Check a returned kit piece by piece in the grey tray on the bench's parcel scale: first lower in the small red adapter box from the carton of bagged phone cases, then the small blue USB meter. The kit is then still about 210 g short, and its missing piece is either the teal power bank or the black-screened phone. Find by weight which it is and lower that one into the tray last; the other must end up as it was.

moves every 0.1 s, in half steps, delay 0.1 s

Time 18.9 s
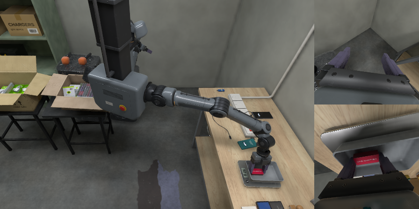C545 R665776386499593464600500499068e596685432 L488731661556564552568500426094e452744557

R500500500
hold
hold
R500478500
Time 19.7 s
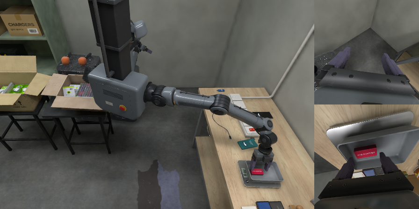C545 R665767387500593464600499498075e594677432 L488731661556564552568500426094e452744557

R476468583520522475492e444414451
R470488604526526471500
R470500614531530467492
R472504617534532468500
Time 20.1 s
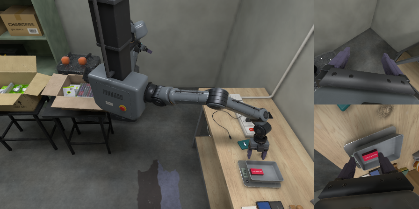C545 R661759403513596476597483483067e583660422 L488731661556564552568500426094e452745557

R472504617535530470496
R470504618536530471500
R470502618537530473496
R472500617537528476500
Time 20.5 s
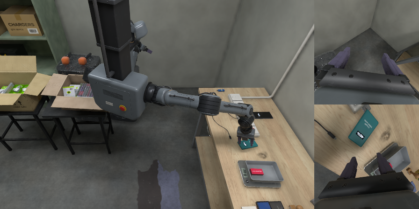C545 R654759429533594495584469455059e570657408 L488731661556564552568500426094e452745557

R473500616536526479497e484530468
R476500616534524480500e497536478
R477502618534522482497e511534491
R478502615531522485500e525534505
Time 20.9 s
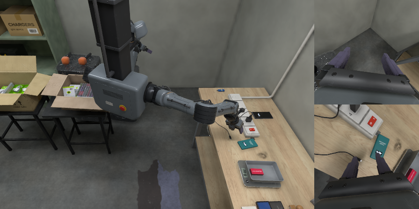C545 R648759455550586512566471431052e567663401 L488731661556564552568500426094e452744557

R481500616529520486500e537538516
R483500616526518488500
R485502615522518490497
R487504614521518491500
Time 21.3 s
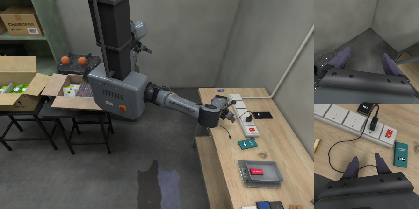C545 R644759481561576521551482416049e575671404 L488731661556564552568500426094e452744557

R487504614519516492500
R488504613516516492500
R491504614514516493500
R494504614511514495500
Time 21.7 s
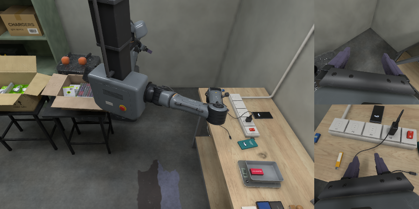C545 R641760506569569523539492408046e589683419 L488731661556564552568500426094e452744557

R494504614509514496497
R496504613507514496500
R497506612505514497500
R497506612502514496500e512556638
